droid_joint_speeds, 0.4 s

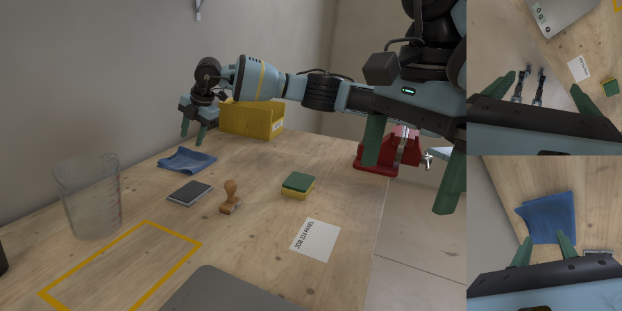R joints 120 55 -81 41 -106 83 -60, 614 -655 91, 22 -21 -95, -67 67 -31, 48. L joints 129 -2 -66 82 99 -115 88, 428 -60 238, 0 0 -100, 0 -100 0, 110. Torso joints 400. Camera 718 202 403, -24 -88 -40, -97 26 2

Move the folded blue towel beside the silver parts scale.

[-0.05, 0.14, 0.02, 0.34, 0.20, 0.40, 0.20, 0.54, 0.00, 0.00, 0.00, 0.00, 0.00, 0.00, 0.00, 0.00, -0.001]
